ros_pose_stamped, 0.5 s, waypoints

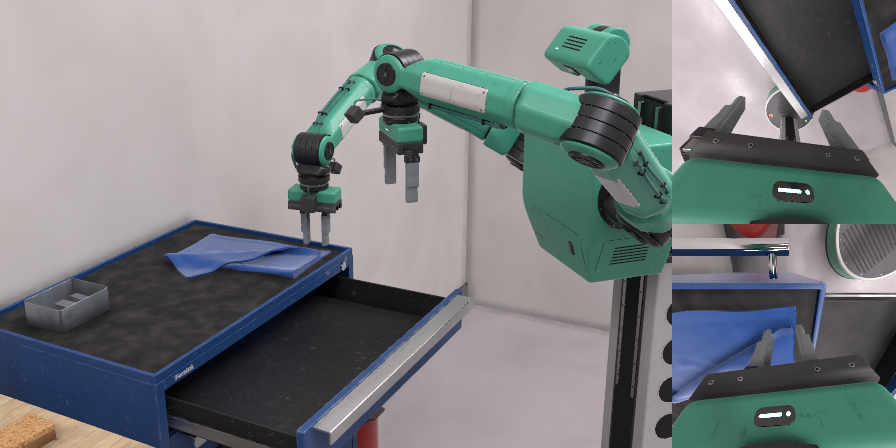R 629 -197 1003, 0 -1 -100, -82 57 0, 33. L 552 172 1225, 0 0 -100, 0 -100 0, 110. Camera 1049 1663 1702, -23 -92 -33, -97 25 -3
right_pose: {position: {x: 0.6287, y: -0.1974, z: 1.0032}, orientation: {x: 0.464, y: -0.886, z: 0.005, w: 0.004}}
right_gripper: {position: 0.0332}
left_pose: {position: {x: 0.5519, y: 0.1718, z: 1.2251}, orientation: {x: -1.000, y: 0.000, z: 0.001, w: 0.000}}
left_gripper: {position: 0.1100}

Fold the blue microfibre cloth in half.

right_pose: {position: {x: 0.6472, y: -0.1926, z: 1.0525}, orientation: {x: 0.567, y: -0.823, z: 0.040, w: -0.020}}
left_pose: {position: {x: 0.5514, y: 0.1718, z: 1.2253}, orientation: {x: -1.000, y: 0.000, z: 0.000, w: 0.000}}
